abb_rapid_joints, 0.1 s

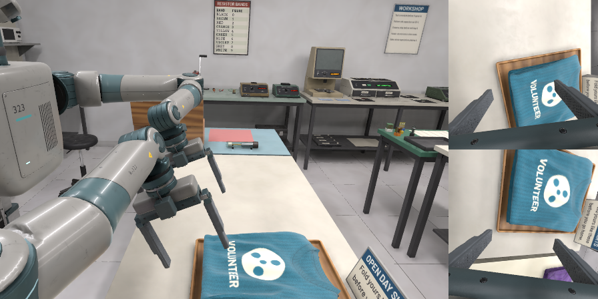R joints 81 47 -84 133 62 -91 -7, 546 -202 218, 38 0 -92, 92 1 38, 128. L joints 90 23 -95 125 65 -91 13, 543 42 218, 38 0 -93, 93 1 38, 128. Torso joints 772. Base. Camera 589 -717 651, 3 94 -35, 100 -2 3
T_ROB_R: MoveAbsJ [80.9,47.4,-84.1,132.9,62.2,-91.4,-6.8], vmax, fine, tool0;
T_ROB_R: g_MoveTo 127.9;
T_ROB_L: MoveAbsJ [90.0,23.0,-94.9,124.7,65.1,-90.9,12.7], vmax, fine, tool0;
T_ROB_L: g_MoveTo 127.7;
Set_torso [772.2];
Set_base [0.0,0.0,0.0];

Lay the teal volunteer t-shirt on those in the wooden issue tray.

T_ROB_R: MoveAbsJ [86.3,47.3,-80.6,124.0,76.1,-93.1,-15.4], vmax, fine, tool0;
T_ROB_L: MoveAbsJ [93.8,25.4,-90.3,117.5,77.7,-90.3,2.4], vmax, fine, tool0;
